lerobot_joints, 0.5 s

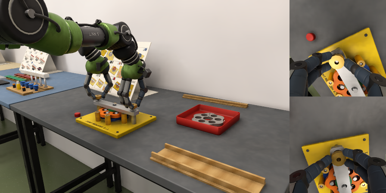R joints -15 12 74 -14 -53 -155, 578 -106 941, -7 1 -100, -99 8 7, 21, tips 0 -19 145, 12 18 147, -12 19 146. L joints -13 13 74 14 -53 155, 578 90 940, -6 4 -100, 84 -53 -7, 21, tips 0 19 145, 12 -19 147, -12 -19 146. Torso joints 843. Base. Camera 17 -675 1202, 71 65 -29, 67 -74 -4
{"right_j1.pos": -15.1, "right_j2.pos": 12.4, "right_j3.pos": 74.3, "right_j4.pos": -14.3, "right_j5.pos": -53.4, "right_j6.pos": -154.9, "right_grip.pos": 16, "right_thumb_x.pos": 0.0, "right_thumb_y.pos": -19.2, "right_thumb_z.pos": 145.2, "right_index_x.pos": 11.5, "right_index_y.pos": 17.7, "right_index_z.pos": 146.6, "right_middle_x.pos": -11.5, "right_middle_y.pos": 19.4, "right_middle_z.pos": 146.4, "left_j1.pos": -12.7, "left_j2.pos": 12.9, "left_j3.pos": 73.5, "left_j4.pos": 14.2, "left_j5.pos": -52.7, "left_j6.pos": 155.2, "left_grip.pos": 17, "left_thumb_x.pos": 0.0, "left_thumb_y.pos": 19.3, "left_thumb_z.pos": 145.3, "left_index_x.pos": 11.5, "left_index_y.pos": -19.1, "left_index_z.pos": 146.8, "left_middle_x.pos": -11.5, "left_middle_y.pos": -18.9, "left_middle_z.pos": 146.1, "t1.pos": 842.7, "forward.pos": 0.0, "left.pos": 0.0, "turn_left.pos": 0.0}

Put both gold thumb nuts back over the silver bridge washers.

{"right_j1.pos": -19.0, "right_j2.pos": 19.0, "right_j3.pos": 65.2, "right_j4.pos": -35.8, "right_j5.pos": -79.4, "right_j6.pos": -94.7, "right_grip.pos": 4, "right_thumb_x.pos": 0.0, "right_thumb_y.pos": -9.3, "right_thumb_z.pos": 141.1, "right_index_x.pos": 11.5, "right_index_y.pos": 8.9, "right_index_z.pos": 143.8, "right_middle_x.pos": -11.5, "right_middle_y.pos": 11.4, "right_middle_z.pos": 143.6, "left_j1.pos": -8.8, "left_j2.pos": 19.8, "left_j3.pos": 63.5, "left_j4.pos": 36.0, "left_j5.pos": -78.6, "left_j6.pos": 94.4, "left_grip.pos": 5, "left_thumb_x.pos": 0.0, "left_thumb_y.pos": 9.9, "left_thumb_z.pos": 142.5, "left_index_x.pos": 11.5, "left_index_y.pos": -9.7, "left_index_z.pos": 143.8, "left_middle_x.pos": -11.5, "left_middle_y.pos": -11.5, "left_middle_z.pos": 144.0, "t1.pos": 842.7, "forward.pos": -0.1, "left.pos": 0.0, "turn_left.pos": 0.0}
